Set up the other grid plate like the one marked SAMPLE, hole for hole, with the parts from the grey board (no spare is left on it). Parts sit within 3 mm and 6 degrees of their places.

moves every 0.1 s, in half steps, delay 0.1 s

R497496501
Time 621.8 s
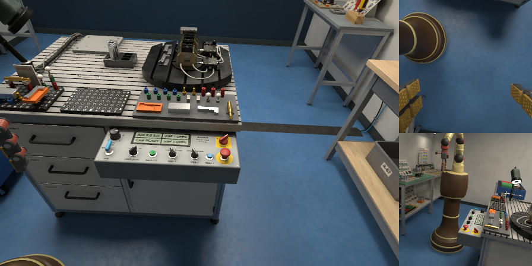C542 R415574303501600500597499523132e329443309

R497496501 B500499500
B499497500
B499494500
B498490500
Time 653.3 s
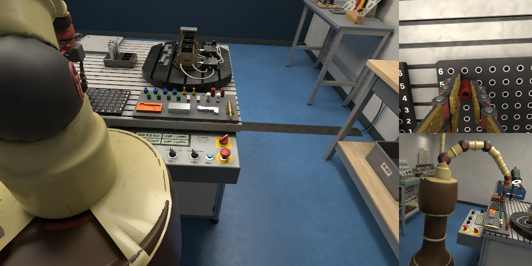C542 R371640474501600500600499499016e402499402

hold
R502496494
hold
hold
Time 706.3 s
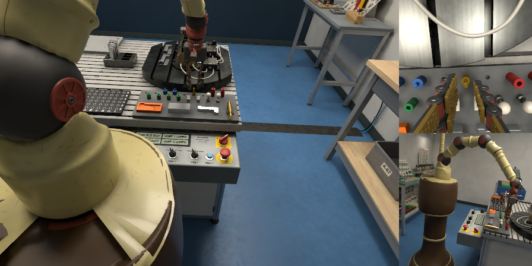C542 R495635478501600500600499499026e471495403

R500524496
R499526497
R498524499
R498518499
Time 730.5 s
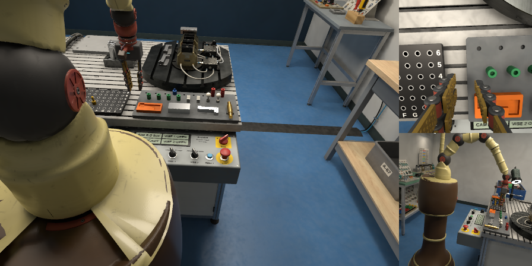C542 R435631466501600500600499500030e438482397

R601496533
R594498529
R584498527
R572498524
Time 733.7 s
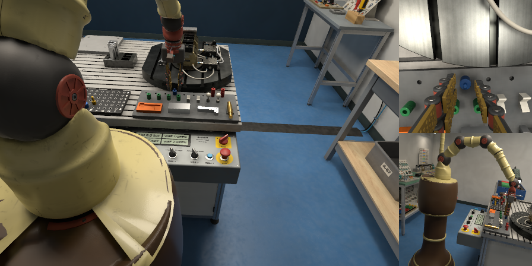C542 R473638479501600500600499499030e459494405

R497516497
R498510499
R498506499
R499504497
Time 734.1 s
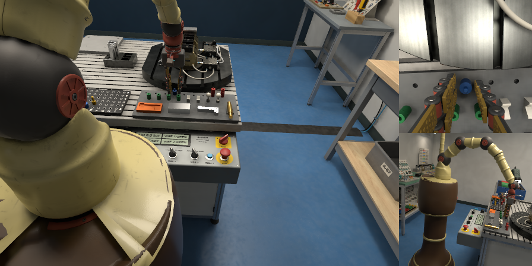C542 R473643479501600500600499499030e459497406

R499504497
R499502497
hold
hold
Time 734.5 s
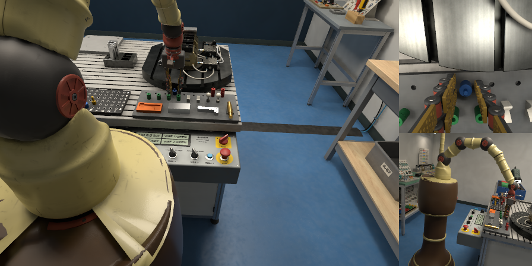C542 R473644479501600500600499499030e459498407

hold
R500496496500500500470
hold
R499496497
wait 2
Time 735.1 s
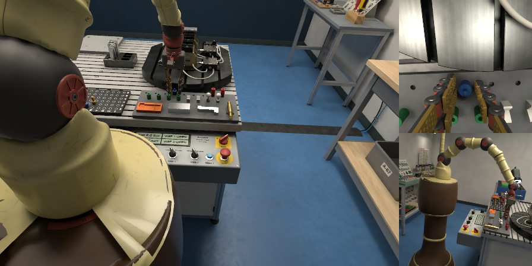C542 R473644479501600500600499499030e459498407

hold
hold
hold
hold
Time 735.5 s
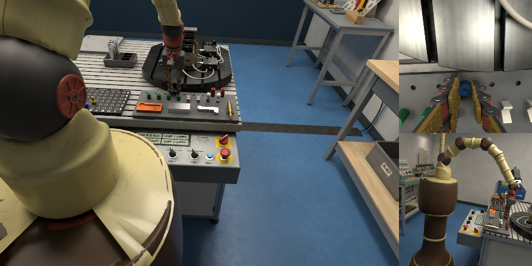C542 R473644479501600500600499499018e459498407

hold
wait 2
R499490497
R498480499
R498466499
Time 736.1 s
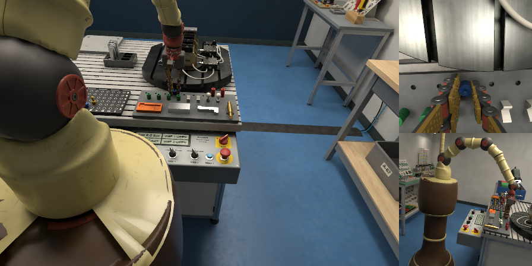C542 R473644479501600500600499499018e459498407

R499454497
R497440497
R487436495
R458448491
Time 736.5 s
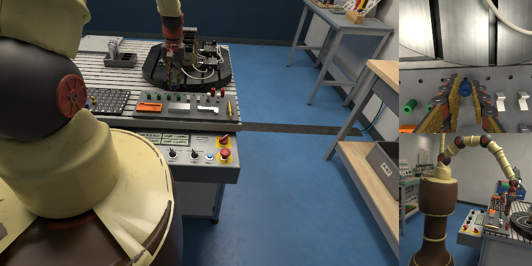C542 R473635479501600500600499499018e459493404

R428468485
R405486478
R395492476
R392498472
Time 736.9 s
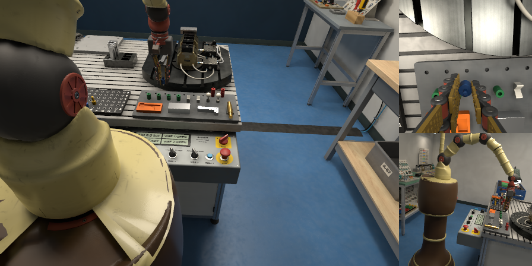C542 R458629476502600500600498499018e452486401

R392498474
R391498476
R390494478
R391498476
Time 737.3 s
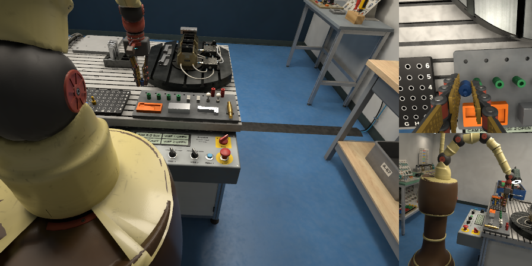C542 R436629471502600500600498499018e440483399

R394500478
R396502478
R398500479
R396498478
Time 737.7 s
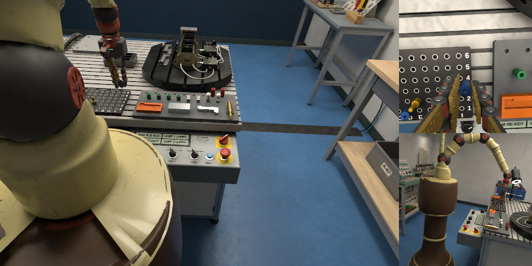C542 R415630467502600500600498499018e428483397

R398494479
R403492477
R412494476
R428500481
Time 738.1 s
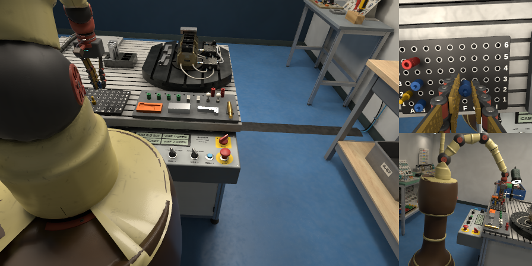C542 R394629463502600500600498499018e417483394

R445506486
R467516491
R483522493
R495526496
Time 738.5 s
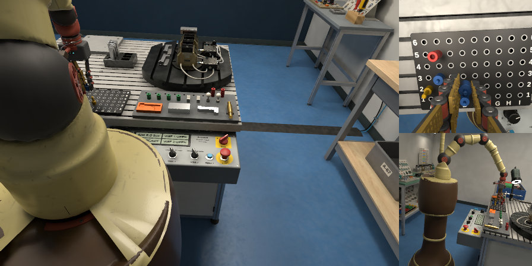C542 R384632460502600500600498499018e410485393

R497524497
R499522497
R501518498
R503514497
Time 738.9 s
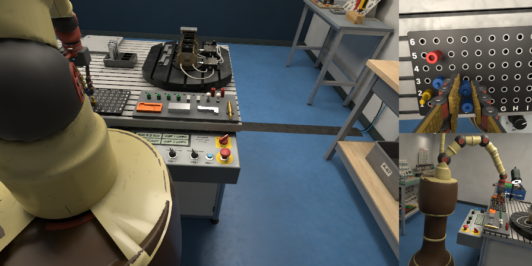C542 R383637460501600500600499499018e409489395

R503510497
R503506497
R501504498
R501502498
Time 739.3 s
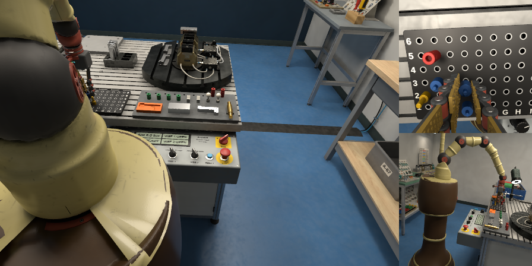C542 R383640460501600500600499499018e408491396

R503502499
hold
hold
hold
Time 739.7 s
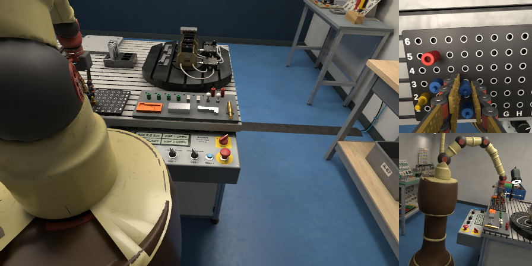C542 R383641460501600500600499499018e408491397

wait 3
R505496498
hold
hold
R503496499
hold
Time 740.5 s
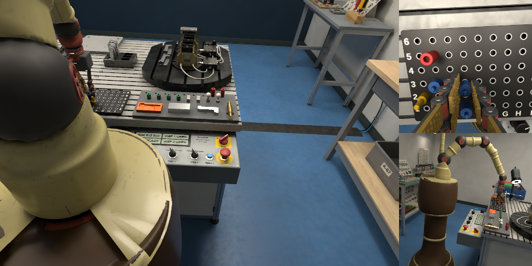C542 R383641460501600500600499499018e408491397

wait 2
R502498501
R502500501
R502502501
R503502499
R503502499
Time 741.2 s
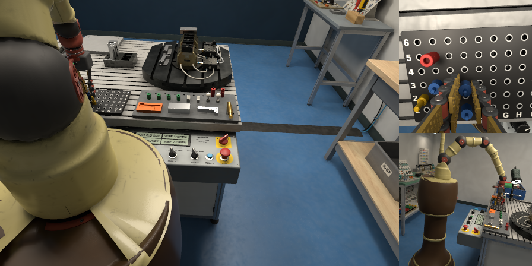C542 R383642460501600500600499499018e408492397

R503502499
R503502499
R503502499
R503504499
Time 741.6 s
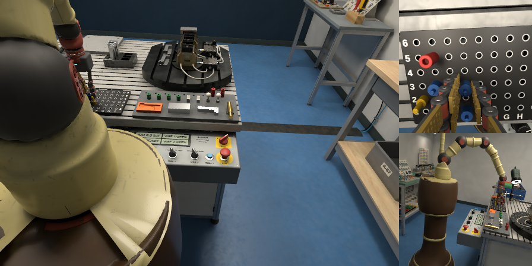C542 R383643460501600500600499499018e408493397

R503506499
R502508501
R503496499
hold
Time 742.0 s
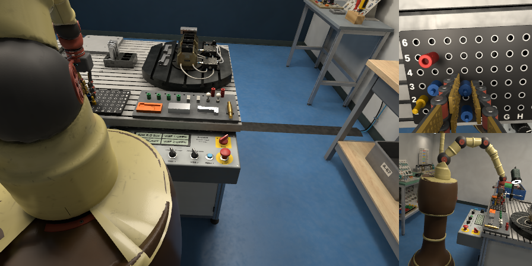C542 R383643460501600499600499499018e408493398

R502494501
hold
hold
hold
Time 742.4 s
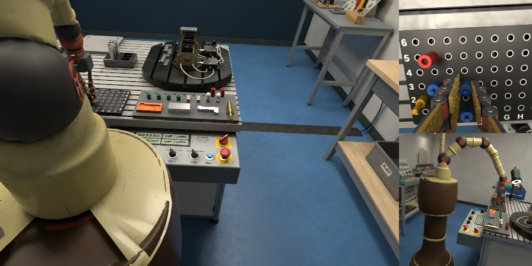C542 R383643460501600499600499499018e408493398

hold
R503496499
R501500498
R501502498
R501502498
R503500499
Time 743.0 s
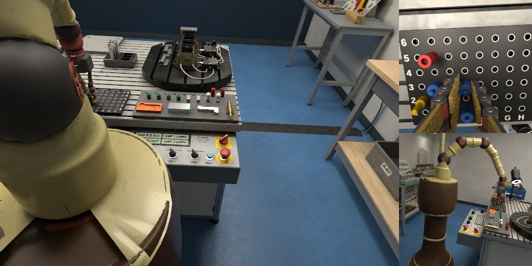C542 R383644460501600500600499499018e408493398

R503500499
R502500501
R502500501
hold
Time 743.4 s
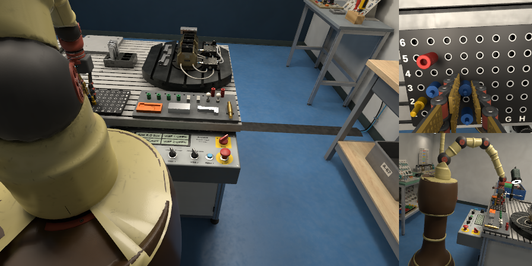C542 R383645460501600500600499499018e408494398

hold
R503496499
hold
hold
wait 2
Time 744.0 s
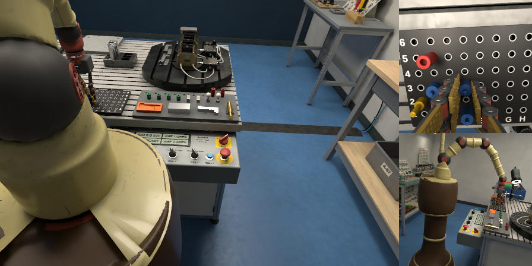C542 R383645460501600500600499499018e408494398

hold
hold
hold
R503496499500500500515
R503496499500500500510
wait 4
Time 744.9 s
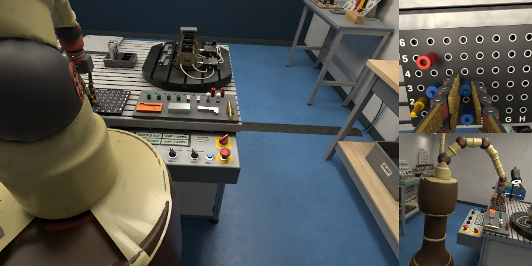C542 R383645460501600499600499499021e408494398

hold
hold
hold
hold
R503490497
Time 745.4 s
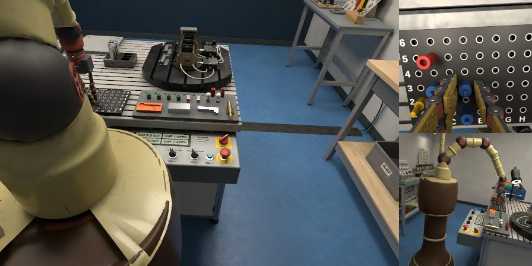C542 R383645460501600499600499499028e408494398

R503482497
R501466498502500501500
R503452499
R512442498
